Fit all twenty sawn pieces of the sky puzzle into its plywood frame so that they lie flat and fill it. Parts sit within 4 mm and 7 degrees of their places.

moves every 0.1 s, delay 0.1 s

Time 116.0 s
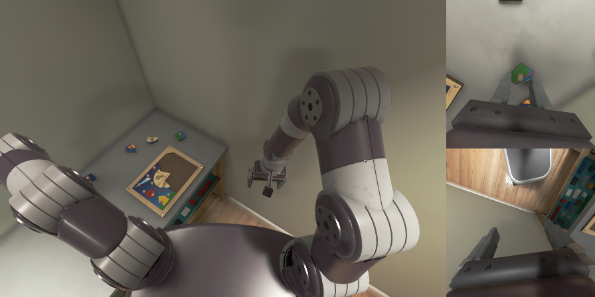C556 R536669327500600500400500506094e541547303 L359700325500600500400500505039e394586303

L500504499
L500505499
L501505500
L501504500
L501501499
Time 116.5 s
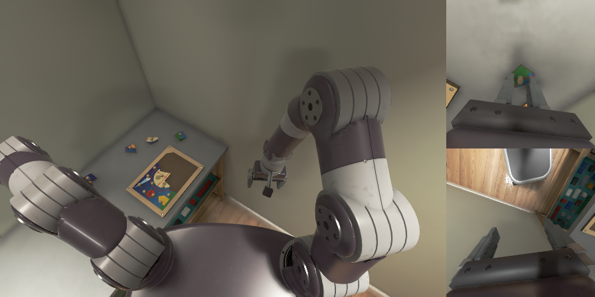C556 R536669327500600500400500506094e541547303 L359703325500600500400500505029e393589303

hold
L501499499500500501471
L501499499
L501499499500500500500
hold
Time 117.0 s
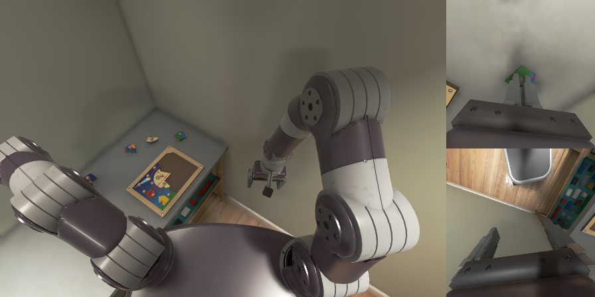C556 R536669327500600500400500506094e541547303 L359703325500600500400500505011e393589303

hold
hold
L501495499
L503490500
L510481501
L520475503
